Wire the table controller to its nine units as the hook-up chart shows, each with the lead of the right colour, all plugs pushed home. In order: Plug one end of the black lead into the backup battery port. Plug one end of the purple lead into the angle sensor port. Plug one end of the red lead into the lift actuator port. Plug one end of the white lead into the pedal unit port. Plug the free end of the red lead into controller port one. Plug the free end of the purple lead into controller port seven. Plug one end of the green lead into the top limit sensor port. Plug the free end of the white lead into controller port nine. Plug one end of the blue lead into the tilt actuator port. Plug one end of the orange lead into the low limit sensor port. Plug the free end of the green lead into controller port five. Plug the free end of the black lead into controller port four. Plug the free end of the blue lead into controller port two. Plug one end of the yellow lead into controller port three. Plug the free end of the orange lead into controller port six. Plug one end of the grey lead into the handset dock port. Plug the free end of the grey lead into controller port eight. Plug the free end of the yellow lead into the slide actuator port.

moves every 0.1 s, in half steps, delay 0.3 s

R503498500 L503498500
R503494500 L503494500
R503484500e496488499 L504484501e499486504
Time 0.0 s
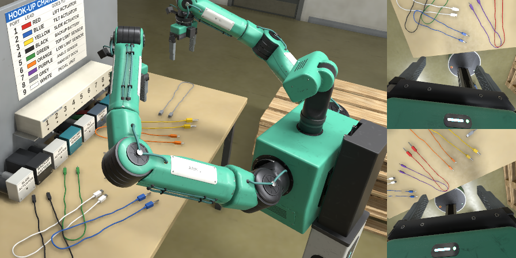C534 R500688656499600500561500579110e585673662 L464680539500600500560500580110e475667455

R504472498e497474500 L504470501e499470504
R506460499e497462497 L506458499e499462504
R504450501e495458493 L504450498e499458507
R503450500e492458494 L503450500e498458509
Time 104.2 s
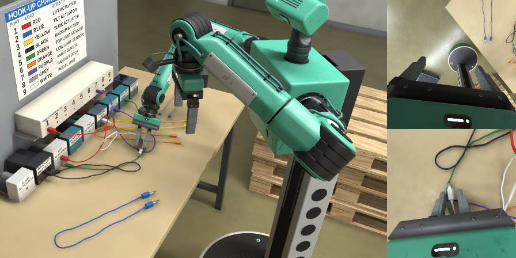C534 R463783629478585453403485518025e514684720 L505646474500600500473500596110e578632433

R503510500
hold
hold
R502498501502500501475
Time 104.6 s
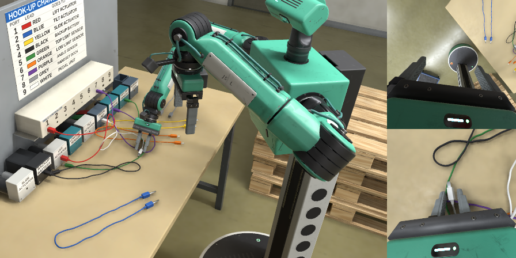C534 R463790629478585452403485518025e513686719 L504646474500600500473500596110e578632433

hold
R501498498
hold
R501496498
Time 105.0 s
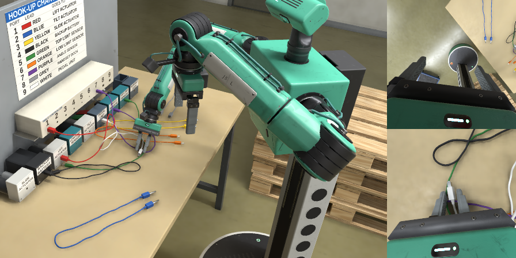C534 R463790629477585452403484518013e513686719 L505646474500600500473500596110e578632433

R503480500
R503460500e505480507
R503448500
R501448498
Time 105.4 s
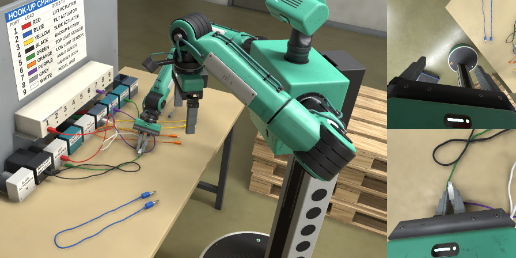C534 R463789629477585453403484518012e513686719 L504646474500600500473500596110e578632433

R501468498
R501488498
hold
hold
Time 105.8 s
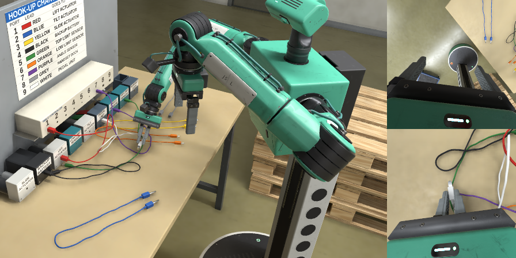C534 R463779629477585453403484518012e516682722 L505646474500600500473500596110e578633433

hold
hold
hold
hold
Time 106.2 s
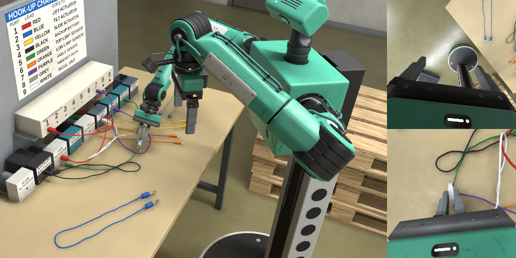C534 R463779629477585452403484518012e516682722 L504646474500600500473500596110e578633433

Re507516504
Re513528506
Re513526506
Re512524504
Re513524506
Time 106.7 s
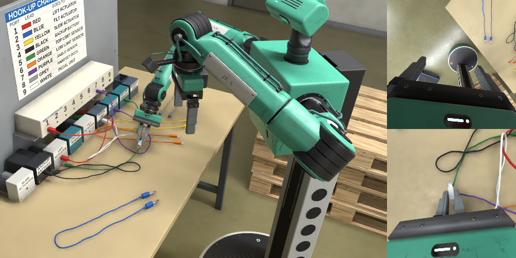C534 R463778629477585453403484518012e517683722 L504646474500600500473500596110e578632433

Re513528503
Re512526502
Re512524502
Re510524500
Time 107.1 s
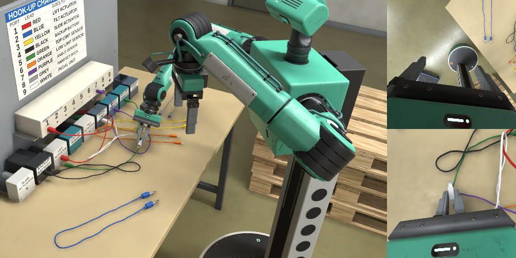C534 R463779629477585453403484518012e520688724 L505646474500600500473500596110e578633433

Re510524500
Re511528499
Re513528500
Re513526500
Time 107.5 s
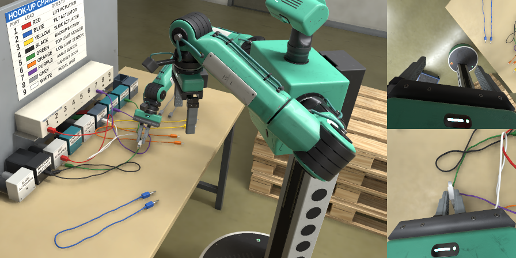C534 R463779629477585453403484518012e524693725 L505646474500600500473500596110e578632433

R501498498e513530497
Re513530497
Re514532496
Re517536495
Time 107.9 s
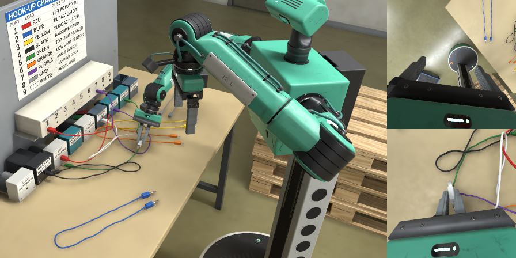C534 R463779629477585452403484518012e527699725 L505646474500600500473500596110e578633433

Re517536495
Re518538494
Re519540492
R501498498e520546488
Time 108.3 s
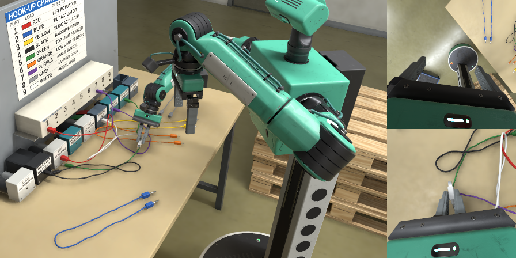C534 R463779629477585453403484518012e531705725 L504646474500600500473500596110e578632433

R501498498e523550485
Re524552483
Re526556480
R503496500e526556477
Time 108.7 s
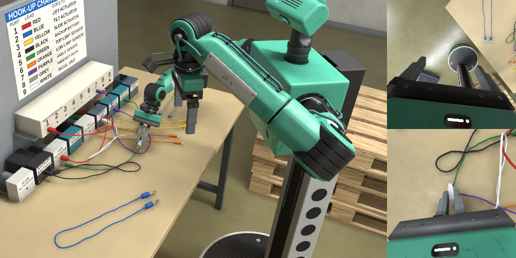C534 R463778629477585452403484518012e535714724 L505646474500600500473500596110e578632433

R501480508500508500500e520528491
R502462520498518499500
R502442535500534497500
R501428550498548496500
